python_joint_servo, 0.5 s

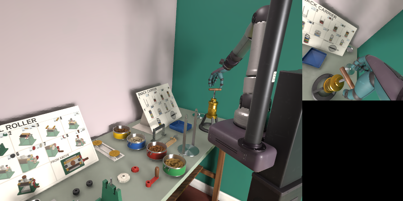R joints 44 14 9 104 36 40 -67, 488 -200 318, -1 0 -100, 99 14 -1, 65, tips 15 7 124, 21 87 126, 4 87 125, -12 87 122, -28 89 109. Torso joints 755. Base. Camera -422 727 582, 86 -42 -30, -43 -90 2
arm.servo_j([0.761, 0.251, 0.158, 1.812, 0.620, 0.696, -1.169])
arm.gripper.move(0.065)
arm.move_thumb(0.015, 0.007, 0.124)
arm.move_index(0.021, 0.087, 0.126)
arm.move_middle(0.004, 0.087, 0.125)
arm.move_ring(-0.012, 0.087, 0.122)
arm.move_little(-0.028, 0.089, 0.109)
torso.move(0.755)
base.move(0.000, 0.000, 0.000)

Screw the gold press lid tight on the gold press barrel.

arm.servo_j([0.868, 0.634, 0.371, 1.296, 0.380, 1.509, -2.021])
arm.move_index(0.021, 0.088, 0.125)
